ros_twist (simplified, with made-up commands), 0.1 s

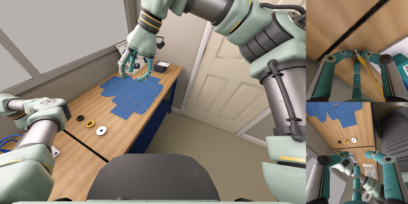R 441 79 379, -3 42 -91, -96 -26 -9, 45, tips 0 -30 146, 27 16 146, -26 15 147. L 411 662 15, 0 0 -100, -60 -80 0, 29, tips 0 22 147, 19 -11 147, -20 -12 147. Base. Head 0 46. Camera 107 3 577, 69 0 -72, 0 -100 0

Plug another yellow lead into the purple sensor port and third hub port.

right_twist: {linear: {x: 0.000, y: 0.000, z: 0.000}, angular: {x: 0.00, y: 0.00, z: 0.00}}
right_gripper: {position: 0.045}
right_thumb: {thumb_x: 0.000, thumb_y: 0.000, thumb_z: 0.000}
right_index: {index_x: 0.000, index_y: 0.000, index_z: 0.000}
right_middle: {middle_x: 0.000, middle_y: 0.000, middle_z: 0.000}
left_twist: {linear: {x: 0.000, y: 0.000, z: 0.000}, angular: {x: 0.00, y: 0.00, z: 0.00}}
left_gripper: {position: 0.019}
left_thumb: {thumb_x: 0.000, thumb_y: -0.014, thumb_z: 0.000}
left_index: {index_x: -0.012, index_y: 0.007, index_z: 0.000}
left_middle: {middle_x: 0.009, middle_y: 0.005, middle_z: 0.000}
cmd_vel: {linear: {x: 0.000, y: 0.000}, angular: {z: 0.00}}
head: {pan: 0.00, tilt: 0.00}
